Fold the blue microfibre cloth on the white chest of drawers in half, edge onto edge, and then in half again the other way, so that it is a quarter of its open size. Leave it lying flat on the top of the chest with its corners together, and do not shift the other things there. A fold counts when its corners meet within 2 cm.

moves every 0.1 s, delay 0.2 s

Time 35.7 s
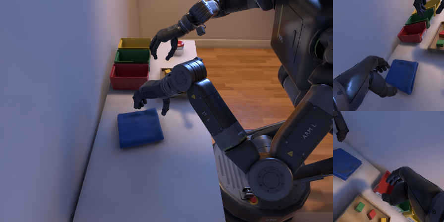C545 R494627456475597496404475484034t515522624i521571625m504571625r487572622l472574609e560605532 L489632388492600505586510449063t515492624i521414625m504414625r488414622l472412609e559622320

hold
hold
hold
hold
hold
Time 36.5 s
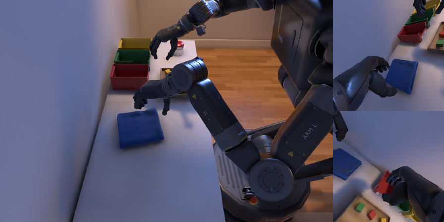C545 R494627456475597496404475484034t515522624i521571625m504571625r487572622l472574609e560605532 L489632388491600505586510449063t515492624i521414625m504414625r488414622l472412609e559622320

done
